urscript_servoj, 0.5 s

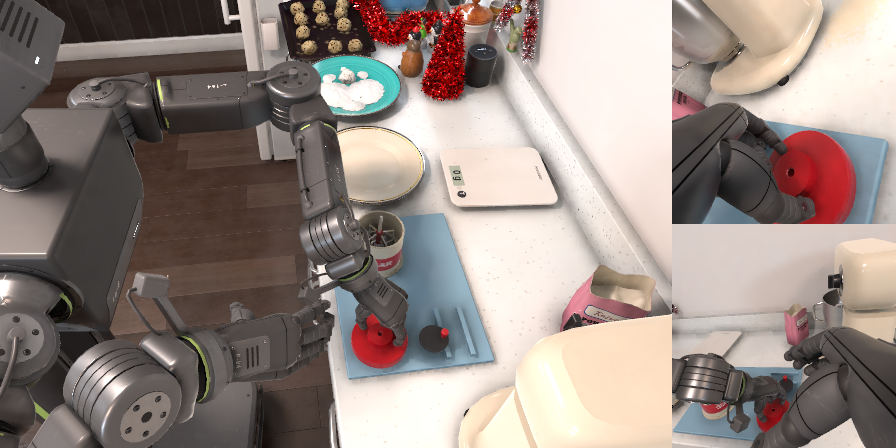R joints 49 87 -15 140 -80 55 -101, 381 -175 284, 6 76 -65, 100 -5 4, 81, tips 13 -10 103, 18 89 104, 3 90 105, -11 90 102, -24 88 86. L joints 89 16 -95 100 55 -64 62, 516 -75 41, 0 0 -100, -87 50 0, 30, tips 12 -10 105, 13 -69 105, 5 -36 62, -8 -34 56, -18 -32 50. Torso joints 706. Base. Camera 439 -471 784, 1 64 -77, 100 -1 0
servoj([0.8629, 1.5206, -0.2617, 2.4437, -1.3996, 0.9577, -1.7680]) # right
rq_move(0) # right
set_thumb([0.013, -0.010, 0.103]) # right
set_index([0.018, 0.089, 0.104]) # right
set_middle([0.003, 0.090, 0.105]) # right
set_ring([-0.011, 0.090, 0.102]) # right
set_little([-0.024, 0.088, 0.086]) # right
servoj([1.5510, 0.2874, -1.6660, 1.7375, 0.9639, -1.1210, 1.0881]) # left
rq_move(160) # left
set_thumb([0.012, -0.010, 0.105]) # left
set_index([0.013, -0.069, 0.105]) # left
set_middle([0.005, -0.036, 0.062]) # left
set_ring([-0.008, -0.034, 0.056]) # left
set_little([-0.018, -0.032, 0.050]) # left
set_torso([0.706])
set_base([0.000, 0.000, 0.0000])

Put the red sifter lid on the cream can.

servoj([1.5478, 0.2878, -1.6678, 1.7407, 0.9586, -1.1213, 1.0924]) # left
rq_move(232) # left
set_thumb([0.012, -0.019, 0.105]) # left
set_index([0.013, -0.062, 0.105]) # left
set_middle([0.005, -0.035, 0.062]) # left
set_ring([-0.008, -0.034, 0.055]) # left
set_little([-0.017, -0.032, 0.050]) # left
set_base([0.000, 0.000, 0.0001])
